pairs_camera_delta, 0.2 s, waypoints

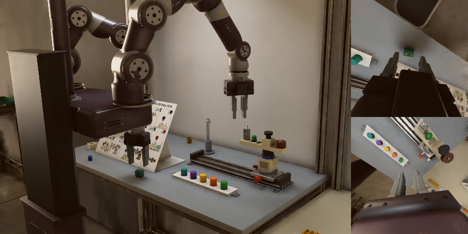R 223 -9 1412, 4 97 25, 99 -7 11, 25. L -148 179 1605, 3 97 24, -90 -8 43, 56. Base. Camera 623, -3 -97 -24

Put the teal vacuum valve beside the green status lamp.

R: position x=-5 y=-1 z=-4 rotation rx=-0.3 ry=-0.1 rz=+0.4 | L: position x=+0 y=+5 z=+2 rotation rx=+0.1 ry=+0.6 rz=+0.2 | base forward=+0 left=+0 turn_left=+0.0
